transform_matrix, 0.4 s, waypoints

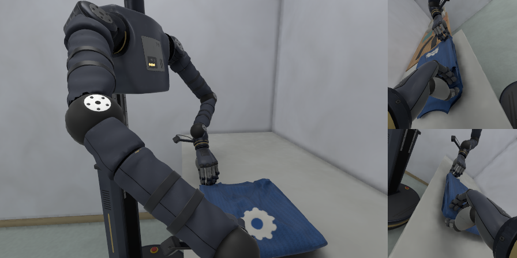R 439 -270 53, -10 33 -94, -28 90 34, 28, tips 15 26 124, 21 69 125, 4 69 125, -13 68 121, -27 70 109. L 303 14 55, 7 -11 -99, -57 81 -13, 16, tips 15 -30 125, 21 -62 125, 4 -61 125, -13 -63 121, -28 -64 109. Base. Camera 541 -675 447, -36 90 -23, 93 37 -2
right matrix: -0.956 -0.276 -0.100 0.439 -0.294 0.898 0.328 -0.270 0.000 0.343 -0.939 0.053; gripper: 0.028; thumb: 0.015 0.026 0.124; index: 0.021 0.069 0.125; middle: 0.004 0.069 0.125; ring: -0.013 0.068 0.121; little: -0.027 0.070 0.109
left matrix: -0.820 -0.567 0.074 0.303 -0.572 0.812 -0.112 0.014 0.003 -0.134 -0.991 0.055; gripper: 0.016; thumb: 0.015 -0.030 0.125; index: 0.021 -0.062 0.125; middle: 0.004 -0.061 0.125; ring: -0.013 -0.063 0.121; little: -0.028 -0.064 0.109
base: 0.000 0.000 0.000

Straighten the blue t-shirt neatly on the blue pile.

right matrix: -0.956 -0.276 -0.100 0.438 -0.293 0.904 0.310 -0.267 0.004 0.326 -0.945 0.052; gripper: 0.006; thumb: 0.015 0.031 0.124; index: 0.021 0.060 0.126; middle: 0.004 0.062 0.125; ring: -0.013 0.060 0.122; little: -0.028 0.062 0.109
left matrix: -0.820 -0.567 0.075 0.305 -0.572 0.813 -0.112 0.011 0.002 -0.135 -0.991 0.054; gripper: 0.001; thumb: 0.015 -0.039 0.125; index: 0.021 -0.053 0.126; middle: 0.004 -0.053 0.126; ring: -0.013 -0.057 0.121; little: -0.028 -0.054 0.110
